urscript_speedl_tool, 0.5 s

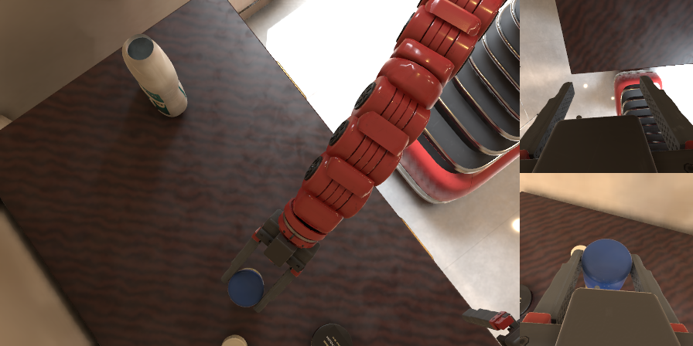R -17 834 -42, -53 58 -61, -76 0 66, 55. L 322 748 -110, 0 100 0, -60 0 80, 80. Camera 1035, 1 99 16, 100 -1 0

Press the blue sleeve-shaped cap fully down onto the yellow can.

speedl(in_tool([0.021, 0.000, -0.015, 0.00, 0.00, 0.00]), a=5) # right
rq_move(111) # right
speedl(in_tool([0.002, 0.000, 0.001, 0.00, 0.00, 0.00]), a=5) # left
rq_move(0) # left
